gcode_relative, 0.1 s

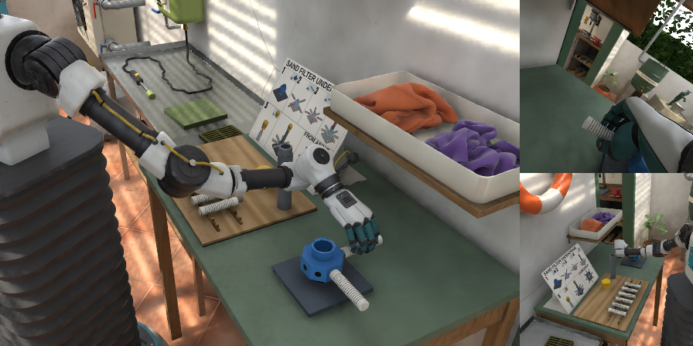R 306 -778 67, 1 -31 -95, -40 -87 28, 18, tips 15 28 124, 21 62 125, 4 61 126, -12 60 122, -28 58 109. Base. Camera -597 -1080 832, 71 47 -53, 55 -84 -1

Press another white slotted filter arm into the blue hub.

G91 G1 X-2.7 Y0.8 Z-0.3 A0.0 B0.0 C0.0 S2.9
